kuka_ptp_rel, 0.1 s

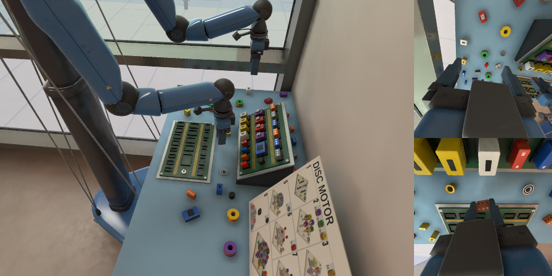R joints -28 7 80 0 -87 17, 433 -33 62, 1 -1 -100, 19 -98 1, 29. L joints 7 20 88 0 -108 -7, 550 275 207, 0 0 -100, 0 -100 0, 94. Torso joints 830. Base. Camera 452 -717 761, -8 69 -72, 99 10 0

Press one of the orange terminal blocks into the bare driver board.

R: PTP_REL {A1 -2.33, A2 -0.14, A3 0.25, A4 0.08, A5 0.06, A6 4.08}
R: GRIP(0.2)
L: PTP_REL {A1 -0.02, A2 -0.02, A3 0.05, A4 -0.01, A5 -0.02, A6 0.02}
